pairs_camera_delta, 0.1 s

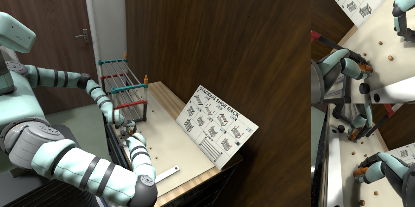R -82 258 903, -7 80 60, 28 -56 78, 17, tips 12 24 105, 20 53 106, 6 53 106. L -149 181 999, -8 80 60, -72 37 -58, 17, tips 13 -24 105, 20 -53 106, 6 -54 106. Base. Camera 783, 7 -80 -60

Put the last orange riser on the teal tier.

R: position x=+0 y=-1 z=-1 grip=-16 thumb thumb_x=+2 thumb_y=+16 thumb_z=-6 index index_x=-2 index_y=-6 index_z=-3 middle middle_x=-1 middle_y=-4 middle_z=-3 | L: position x=+0 y=-3 z=-2 grip=-16 thumb thumb_x=+2 thumb_y=-16 thumb_z=-6 index index_x=-2 index_y=+5 index_z=-3 middle middle_x=-1 middle_y=+7 middle_z=-4 | base forward=+0 left=+0 turn_left=+0.0
